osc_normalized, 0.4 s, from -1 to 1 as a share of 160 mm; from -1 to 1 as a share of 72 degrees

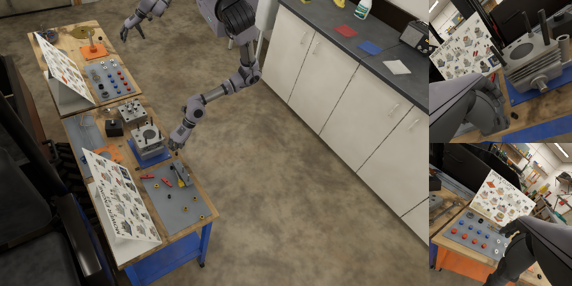R 337 -440 237, 0 0 -100, 100 0 0, 96, tips 15 -12 123, 26 105 124, 5 106 125, -16 106 122, -40 102 103. L 300 266 71, 0 0 -100, -94 -35 0, 27, tips 15 -26 124, 22 -68 125, 5 -68 125, -11 -40 66, -27 -37 60. Base. Camera 566 1137 1256, -30 -55 -78, -92 38 9

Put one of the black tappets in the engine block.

[0.000, 0.000, 0.000, 0.000, 0.000, 0.000, -1.00, 0.000, 0.000, 0.000, 0.000, 0.000, 0.000, 0.000, 0.000, 0.000, 0.000, 0.000, 0.000, 0.000, 0.000, 0.000, 0.023, 0.002, -0.182, -0.004, 0.004, 0.031, 0.43, 0.000, 0.000, 0.000, 0.000, 0.000, 0.000, 0.000, 0.000, 0.000, 0.000, 0.000, 0.000, 0.000, 0.000, 0.000, 0.000, 0.000, 0.000]
